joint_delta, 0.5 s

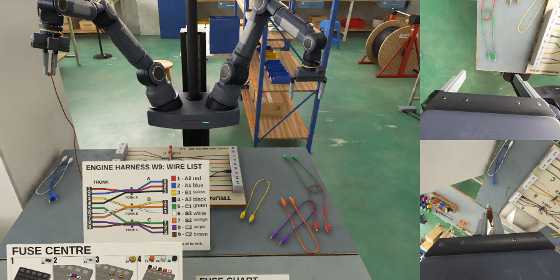R joints 39 15 36 57 -36 88 132, 485 -475 505, 28 -17 -94, -51 80 -30, 11. L joints 28 3 -7 94 -17 72 -31, 329 477 335, 0 0 -100, 0 -100 0, 110. Torso joints 590. Base. Camera 1552 61 878, -85 1 -52, 2 100 0

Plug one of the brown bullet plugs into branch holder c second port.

R521508502521507487495489 L500500500500500501500500 B500500500
